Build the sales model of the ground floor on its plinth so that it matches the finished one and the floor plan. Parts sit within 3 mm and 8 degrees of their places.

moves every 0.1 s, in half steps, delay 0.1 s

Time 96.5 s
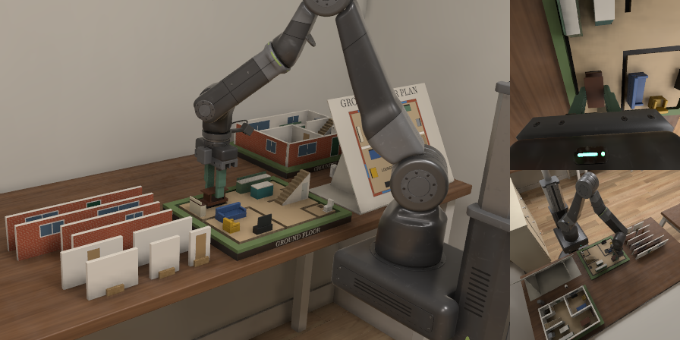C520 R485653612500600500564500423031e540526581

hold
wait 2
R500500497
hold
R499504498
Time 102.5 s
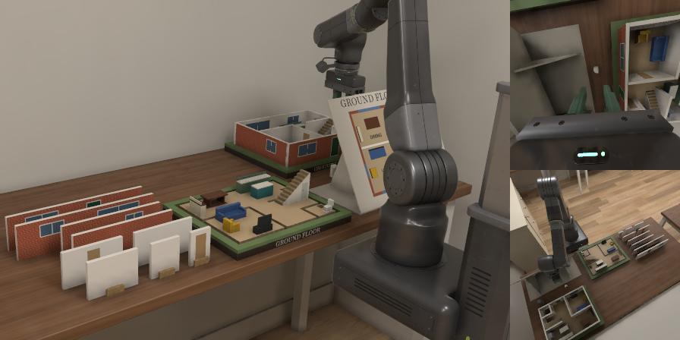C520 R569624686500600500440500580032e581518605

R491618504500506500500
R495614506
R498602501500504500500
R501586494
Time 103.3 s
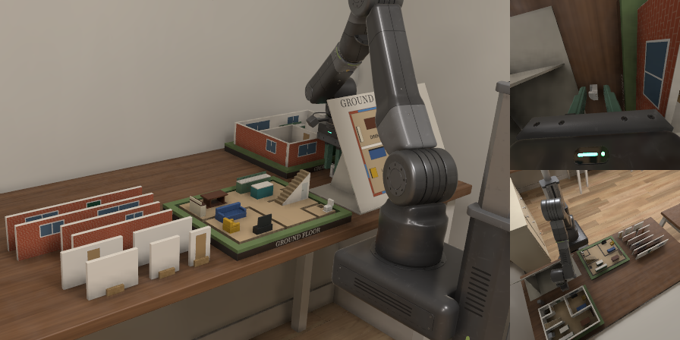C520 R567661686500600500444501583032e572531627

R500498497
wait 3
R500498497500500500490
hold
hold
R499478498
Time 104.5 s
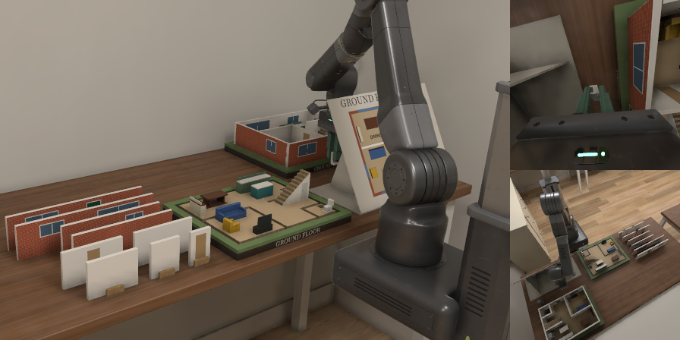C520 R567649686500600500444500583015e574527621

R498372497
R499382498
R497400500500502500500
R487432489500508500500
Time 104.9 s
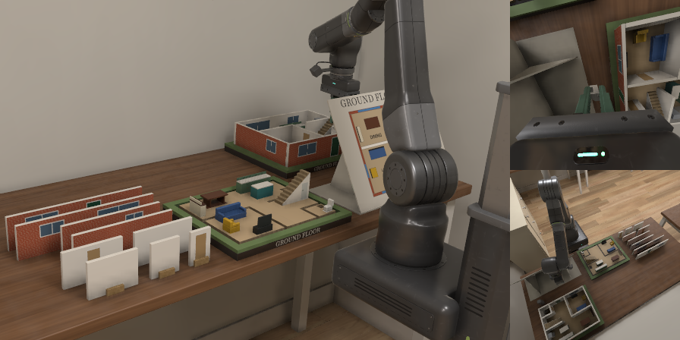C520 R566623686500600500444500583015e579519607

R473460475500518500500
R452484453500532500500
R436498435500546500500
R431504421500552500500
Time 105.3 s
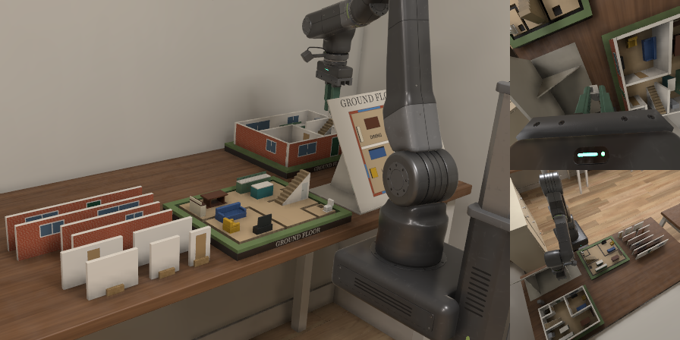C520 R557616677501600500465500593015e579516597

R435504416498556501500
R447502412500558503500
R460502410500558503500
R474502405498558501500
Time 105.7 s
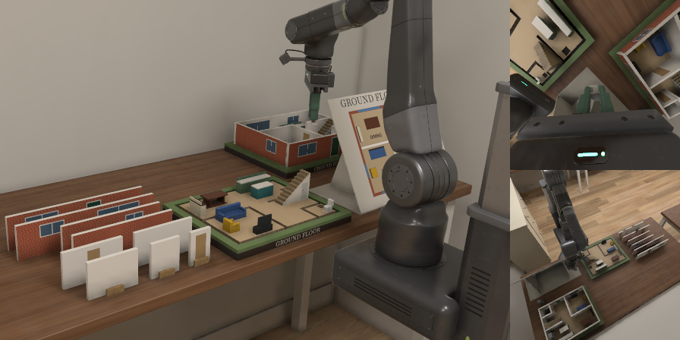C520 R546617661500600501501499600015e579514589

R485504400498558501500
R494506399500556500500
R502510403500554500500
R507522417498546501500
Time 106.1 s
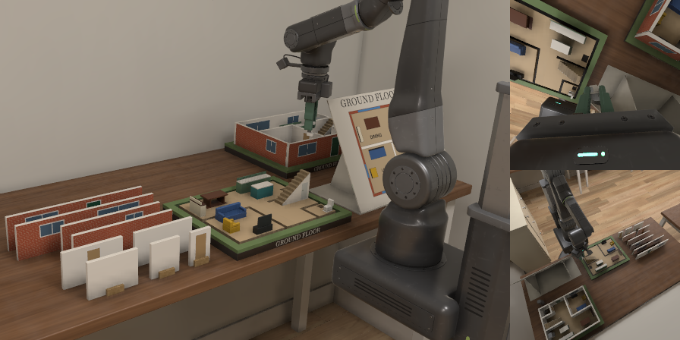C520 R543618640500600501541499591015e585511576

R513540432498538501500
R517568438497534500500
R521588440500534500500
R524598441500530500500
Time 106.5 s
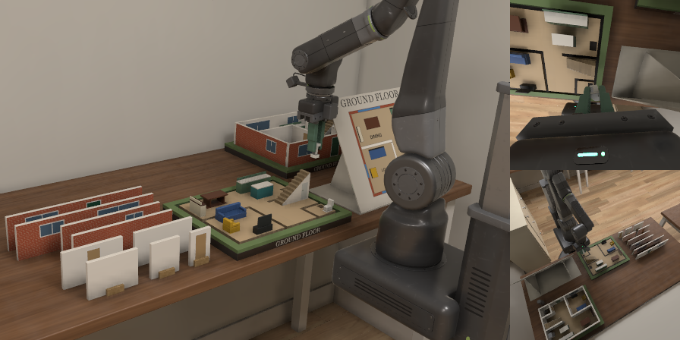C520 R546629625501600500566500575015e590510570

R523594446498526501500
R517582466498516501500
R508564484500506500500
R502542496
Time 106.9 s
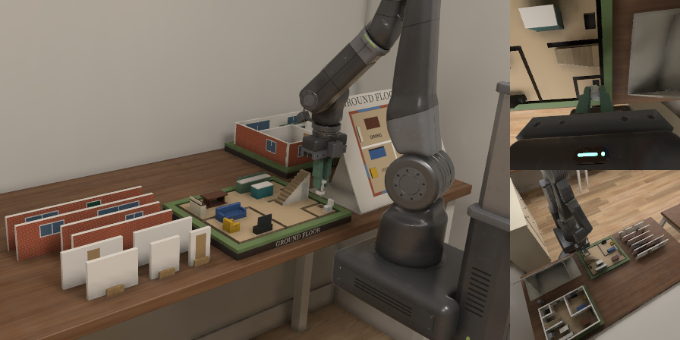C520 R550648616500600500577500564015e581511576

R500522500
R501510502
R502506499
hold
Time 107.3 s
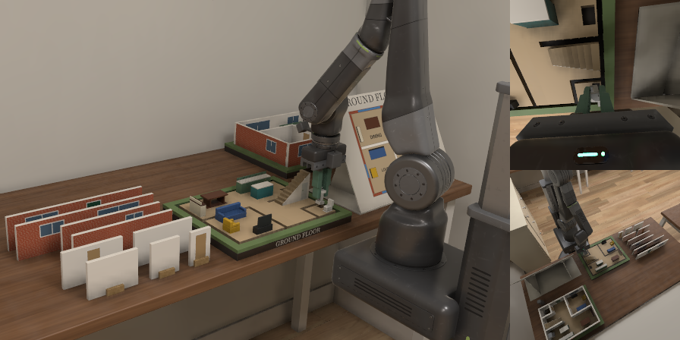C520 R550653616501600500577500564015e574513580

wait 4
R501500502
hold
hold
hold
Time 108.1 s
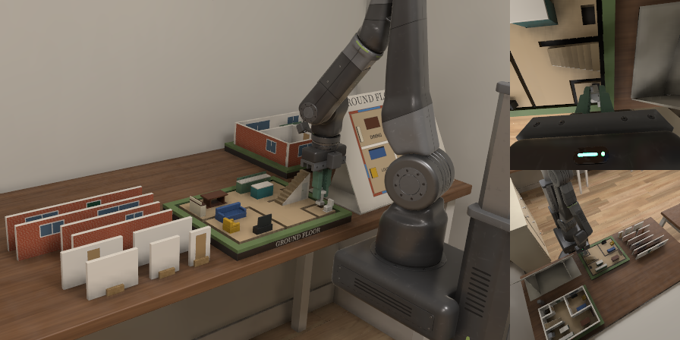C520 R550653616501600500577500564015e574513580

hold
R503498500500502500500
R503500500
R503504500
R500508500
R500508500
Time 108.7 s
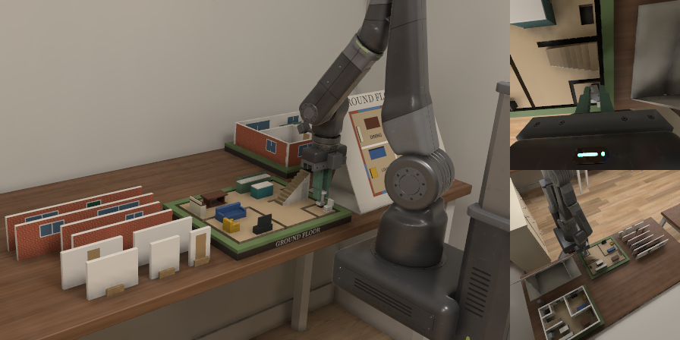C520 R550654616501600500577500564015e574513581

R502510499
R503510500
R501508502
R500500500
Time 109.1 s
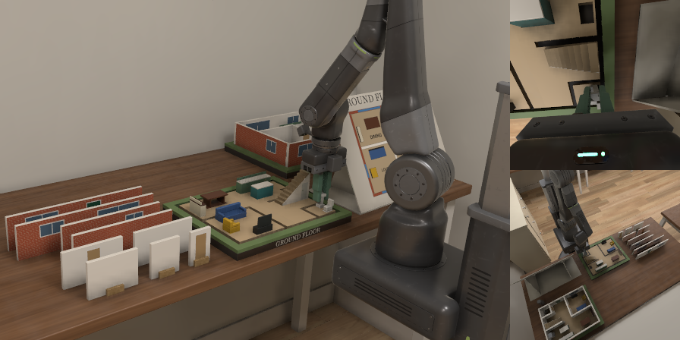C520 R550655616500600500577500564015e572514582

hold
hold
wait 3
R503498500
R501492502
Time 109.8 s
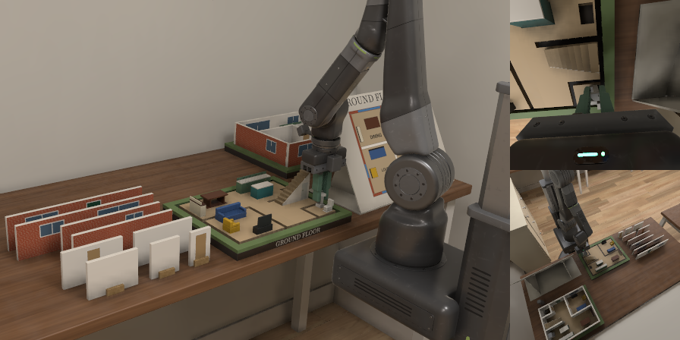C520 R550655616501600500577500564015e572514582

R501488502
hold
R502498496
R502502496
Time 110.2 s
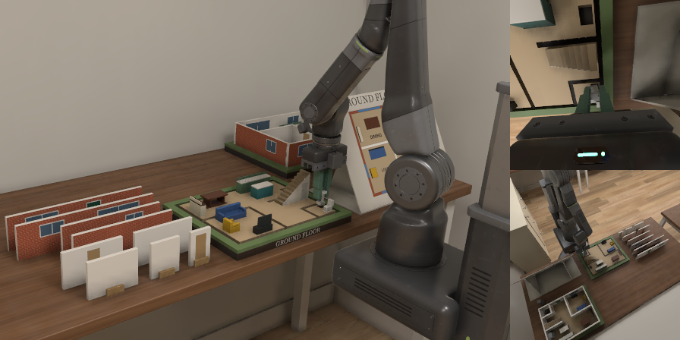C520 R551654617501600500577500564015e574513581

R500504497
R500508500
R500510500
R502510499
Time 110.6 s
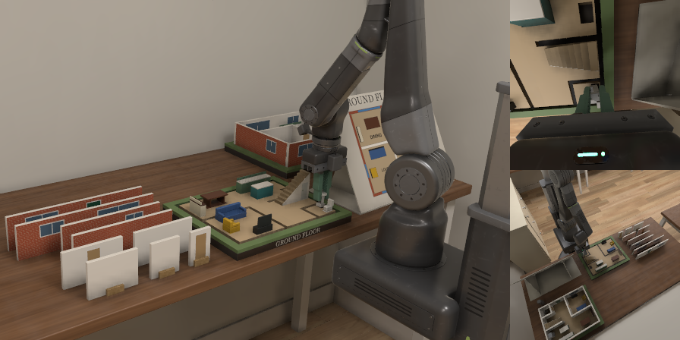C520 R551655616501600500577500564015e573513581

R502510499
R502500499
hold
hold
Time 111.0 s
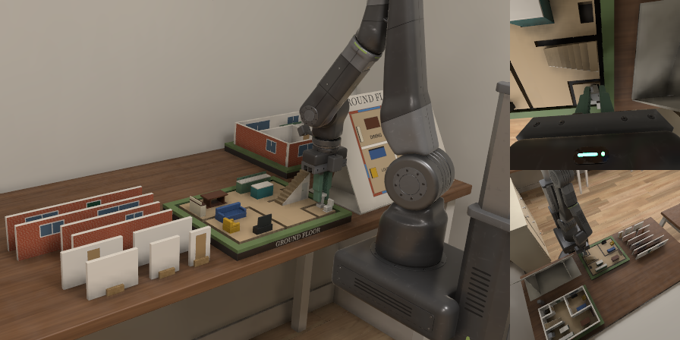C520 R551655616500600500577500564015e572513582

hold
hold
hold
hold
R502502499
R502504499
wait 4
R500504500
hold
hold
R503504500
hold
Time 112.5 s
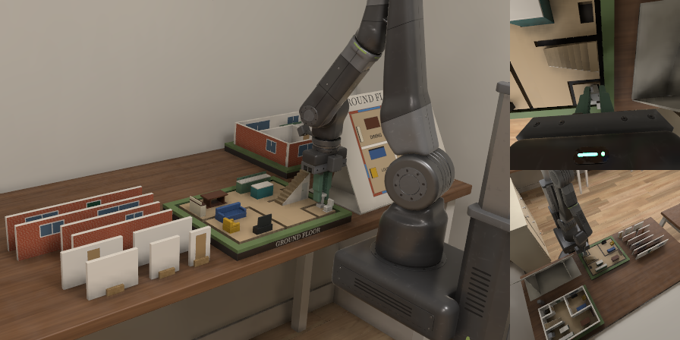C520 R551655616501600500577500564015e572514582

R503504498
hold
hold
R502504496
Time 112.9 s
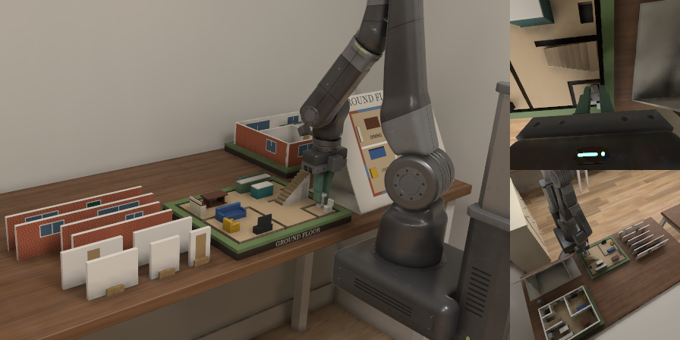C520 R551655616500600500577500564015e572513582

R501506494
R499504496
hold
R497504500
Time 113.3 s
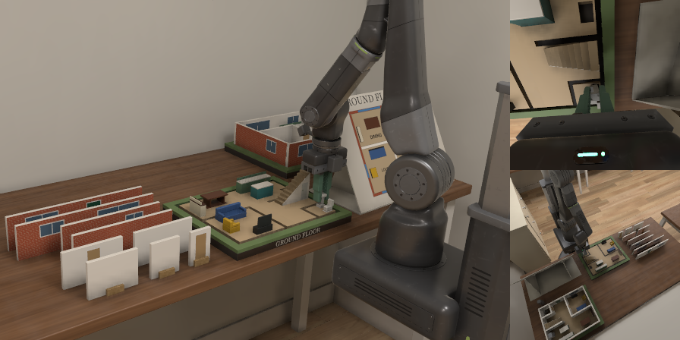C520 R551655616500600500577499563015e572513581

hold
R498504501
R498504504
R499504506
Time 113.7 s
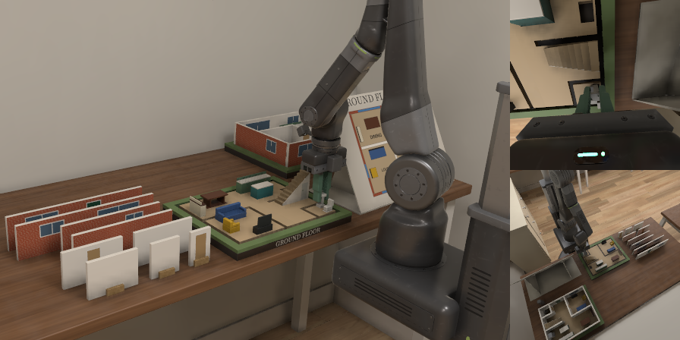C520 R550655616501600500577499564015e572514582

hold
R500504507
R503504508
hold
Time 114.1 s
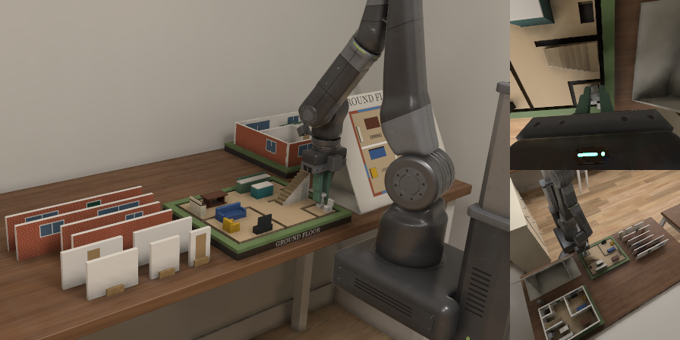C520 R551655616501600499577500564015e572514582

R504504502
R500502500
hold
R500502500500498500500
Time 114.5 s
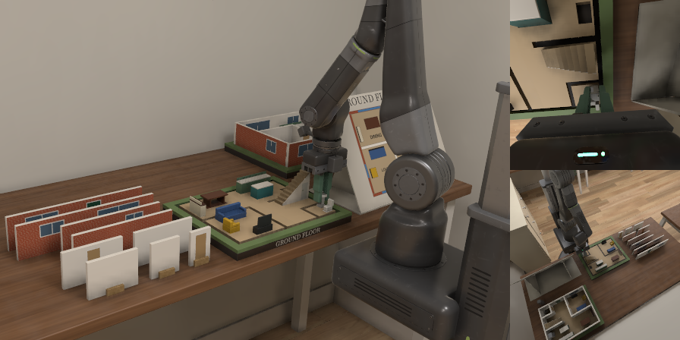C520 R551656617501600500577500564015e571514583

R500504500
R500506500498500501500
R500506500
R500506500
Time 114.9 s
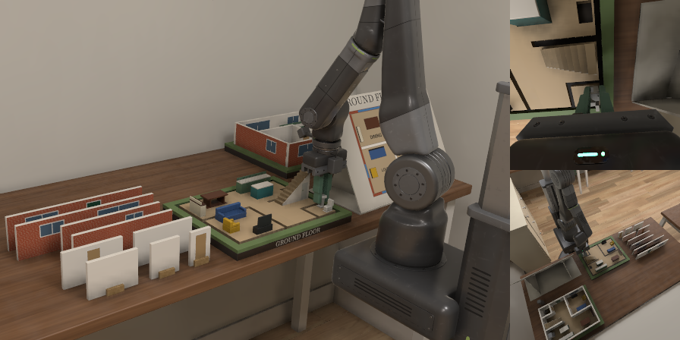C520 R551657617500600499577501564015e570514584

R500506500
R502508499499500498500
hold
hold
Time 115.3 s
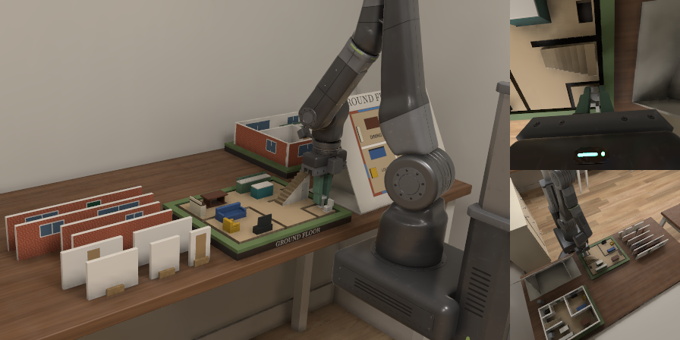C520 R551657617500600499577500564015e570514584

R502506499
hold
hold
R500500500
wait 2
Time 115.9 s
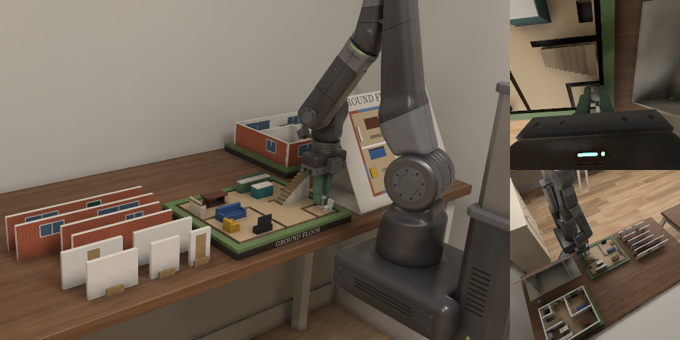C520 R551657617501600498577500564015e570514584

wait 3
R500496500
R500490500
R502488499
R502488499501500502500
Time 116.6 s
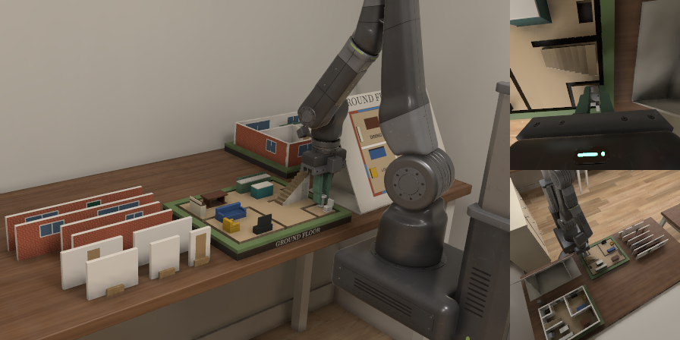C520 R551656617501600498577500564015e571514583

R500488500
R502488499
hold
R502500496
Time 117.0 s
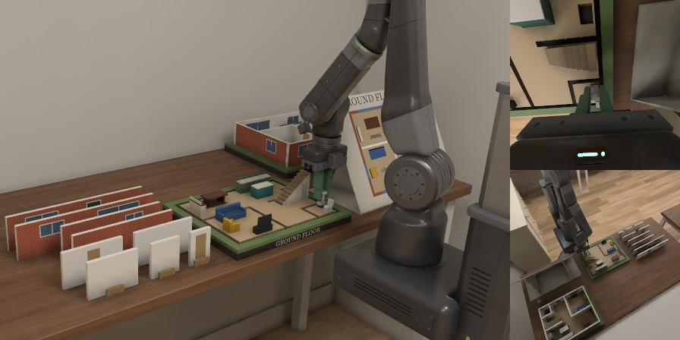C520 R551654617500600499577500564015e574513581

R500506497
R499508498
R500510500
R503510500
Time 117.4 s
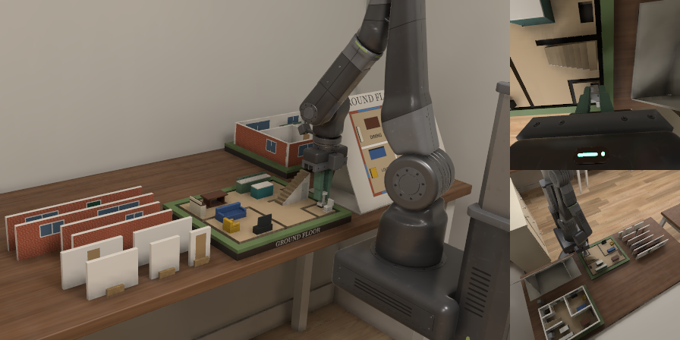C520 R551654616500600499577500564015e573513581

R503508500
R502508499
hold
hold
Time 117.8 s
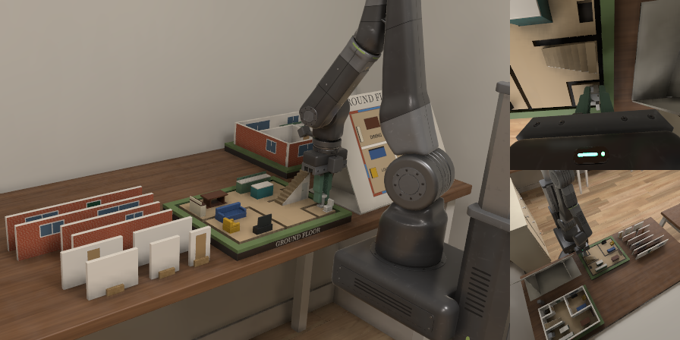C520 R551656616500600499577500564015e571514583

hold
R502500499500500500515
R502500499500500500509
R500500497
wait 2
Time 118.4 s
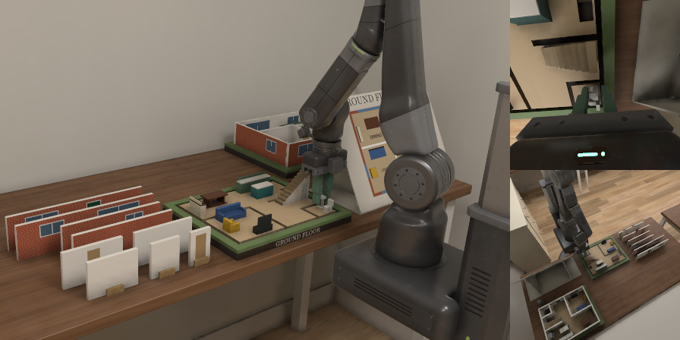C520 R551657616500600499577500564030e571514583

hold
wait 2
R500478500
R500452500
R503420505500498500500
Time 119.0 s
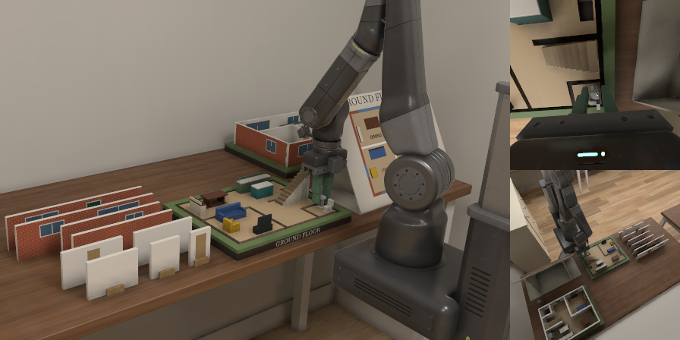C520 R551655616500600499577500564024e572513582

R508396511500494500512
R513382518500492500500
R519380526500490500500
R521380536500486500500
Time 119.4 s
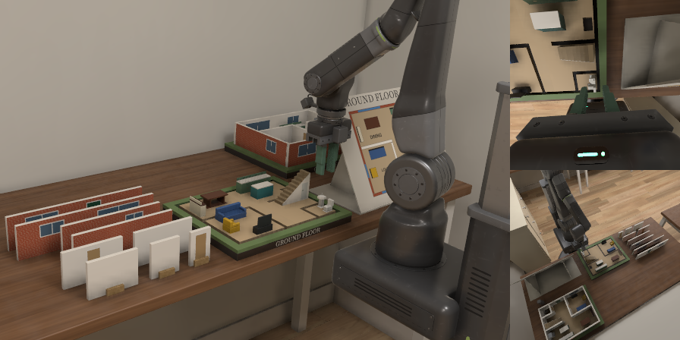C520 R552634618500600499575501567036e592510568

R524384544500484500500
R523394550502482499500
R525406556500480497500
R528420571499476498500
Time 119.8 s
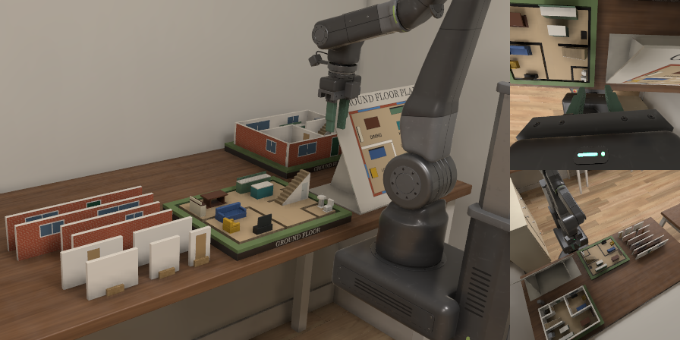C520 R557610627499600500567501575036e603511558

R534436586500470500500
R544464599502464499500
R553486605502462499500
R555496611500460500500
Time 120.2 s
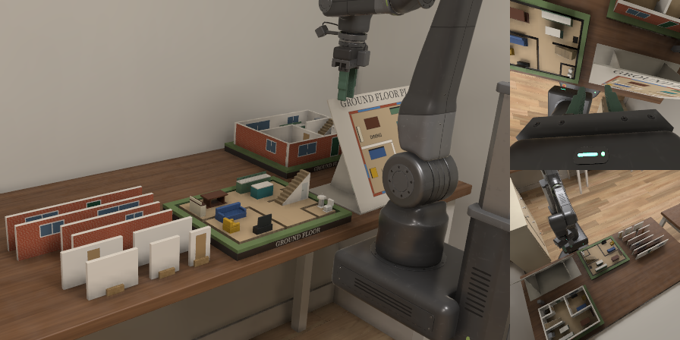C520 R565596644499600500549500587036e597510562

R553498615502458499500
R554500616502458499500
R555502615502458499500
R557506614502458499500
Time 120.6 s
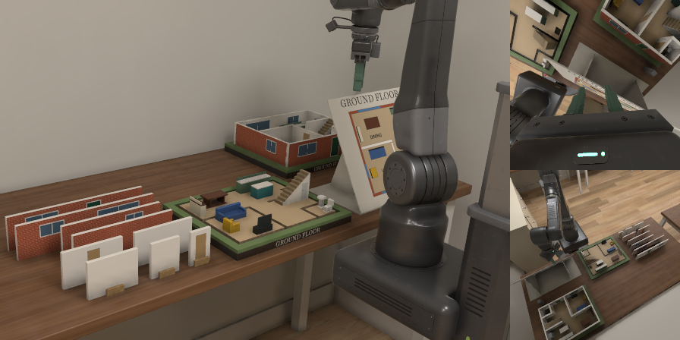C520 R576595668499600499521501598036e590511580

R555512611502460499500
R547528597502464499500
R541546584503468500500
R538566581503470500500
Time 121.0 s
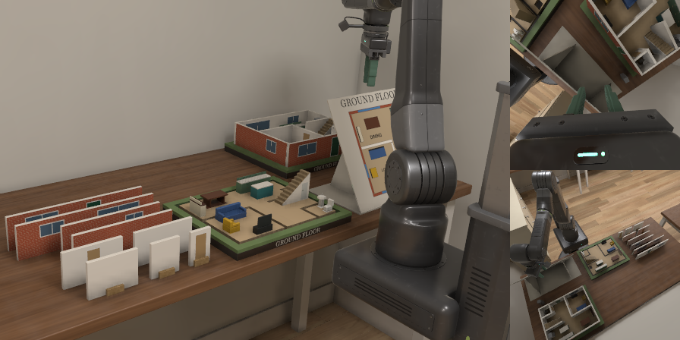C520 R589599693500600499489501599036e588518606

R541582584502470499500
R541588581502472499500
R540590572503474500500
R534596557503478500500
